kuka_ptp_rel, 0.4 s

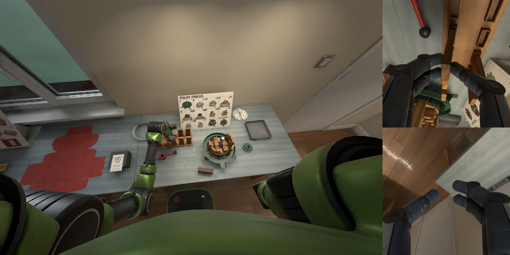R joints 78 13 117 -25 -95 -135, 150 -701 313, 13 -11 -98, 64 77 0, 19, tips 0 -19 145, 12 18 146, -12 18 146. L joints -11 2 99 6 -65 -165, 517 86 133, -10 -25 -96, 99 -2 -10, 6, tips 0 12 144, 12 -11 146, -12 -11 146. Torso joints 740. Base. Head -6 59. Camera 100 -9 950, 51 -5 -86, -10 -99 0

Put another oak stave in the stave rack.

R: GRIP(19.2)
L: PTP_REL {A1 0.02, A2 -0.03, A3 -1.57, A4 0.10, A5 1.57, A6 -0.21}
L: GRIP(0.0)
